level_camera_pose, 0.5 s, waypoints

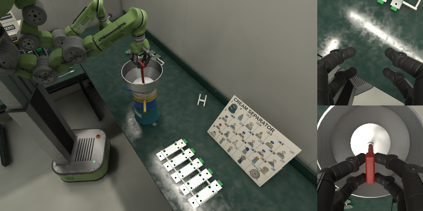R -106 687 860, 0 100 2, -84 1 -54, 8, tips 19 -12 146, 18 13 146, -18 12 146, -18 -12 146. L -356 788 1284, 9 98 19, 90 0 -43, 44, tips 19 30 147, 18 -30 146, -18 -30 146, -18 30 147. Base. Camera 1919, -2 77 64, 100 2 0
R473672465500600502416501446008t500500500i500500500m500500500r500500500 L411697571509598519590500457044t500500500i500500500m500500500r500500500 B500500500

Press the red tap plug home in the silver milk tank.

R474674465500600502416501446000t500516493i500476488m500475488r500525487 L411697571509598518590500457044m500501500
